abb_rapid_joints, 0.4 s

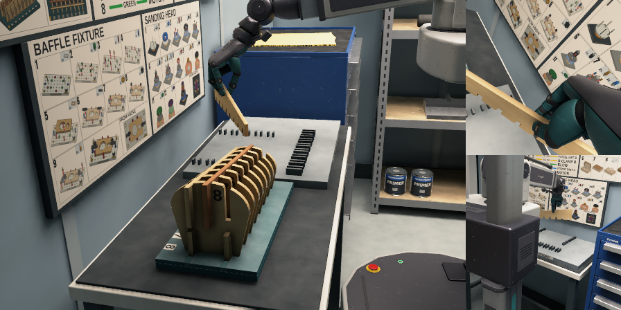R joints 0 81 25 18 -48 -31, 644 55 200, 0 -1 -100, 92 39 -1, 4, tips 15 37 122, 23 56 121, 7 56 123, -8 29 64, -17 31 56. Torso joints 713. Base. Camera 412 1339 518, 16 -92 -36, -99 -15 -4
MoveAbsJ [0.2,81.3,24.9,18.2,-48.4,-31.5], vmax, fine, tool0;
g_MoveTo 3.6;
Set_thumb [15.2,37.2,122.1];
Set_index [23.1,55.8,121.4];
Set_middle [6.7,55.7,122.9];
Set_ring [-7.6,28.9,63.8];
Set_little [-17.1,31.3,56.4];
Set_torso [712.8];
Set_base [0.0,0.0,0.0];

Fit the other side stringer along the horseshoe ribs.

MoveAbsJ [-1.2,82.5,36.3,26.4,-54.6,-47.2], vmax, fine, tool0;
g_MoveTo 0.0;
Set_thumb [17.4,57.8,112.5];
Set_index [21.6,47.1,118.7];
Set_middle [5.5,45.3,118.2];
Set_ring [-7.8,28.7,63.4];
Set_little [-16.7,31.3,57.0];
Set_base [-0.2,0.0,0.0];
